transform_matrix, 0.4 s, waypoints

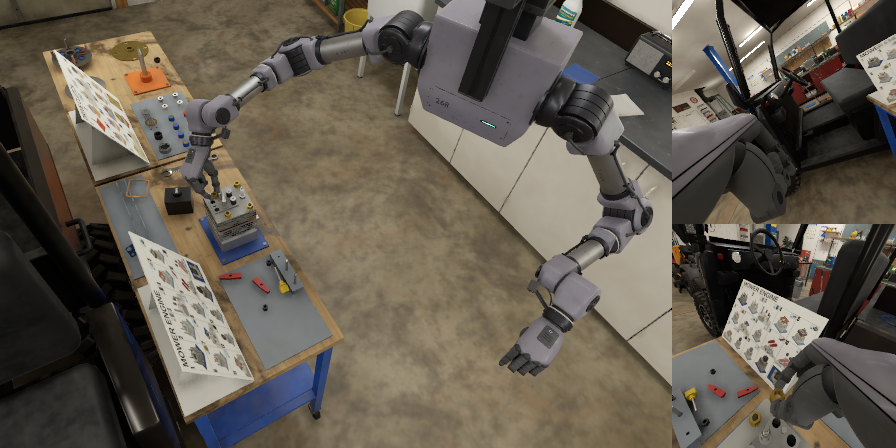R 450 -525 245, -7 42 -91, 100 -3 -9, 4, tips 15 33 125, 22 60 126, 5 45 66, -12 42 58, -27 39 54. L 435 359 270, 32 -14 -94, -94 9 -34, 0, tips 21 -44 80, 20 -47 125, 5 -44 74, -11 -40 66, -27 -37 60. Base. Camera 1035 189 1256, -55 -29 -78, -56 83 9
right matrix: 0.060 0.996 -0.070 0.450 0.909 -0.025 0.416 -0.525 0.412 -0.089 -0.907 0.245; gripper: 0.004; thumb: 0.015 0.033 0.125; index: 0.022 0.060 0.126; middle: 0.005 0.045 0.066; ring: -0.012 0.042 0.058; little: -0.027 0.039 0.054
left matrix: -0.137 -0.936 0.323 0.435 -0.985 0.094 -0.144 0.359 0.105 -0.338 -0.935 0.270; gripper: 0.000; thumb: 0.021 -0.044 0.080; index: 0.020 -0.047 0.125; middle: 0.005 -0.044 0.074; ring: -0.011 -0.040 0.066; little: -0.027 -0.037 0.060
base: 0.000 0.000 0.000

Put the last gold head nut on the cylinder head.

right matrix: 0.061 0.995 -0.074 0.411 0.910 -0.025 0.414 -0.579 0.410 -0.093 -0.907 0.224; gripper: 0.000; thumb: 0.017 0.040 0.123; index: 0.021 0.055 0.124; ring: -0.012 0.042 0.059; little: -0.028 0.039 0.054
left matrix: -0.136 -0.936 0.323 0.435 -0.985 0.094 -0.143 0.359 0.103 -0.338 -0.936 0.270; thumb: 0.021 -0.045 0.081; index: 0.021 -0.047 0.125
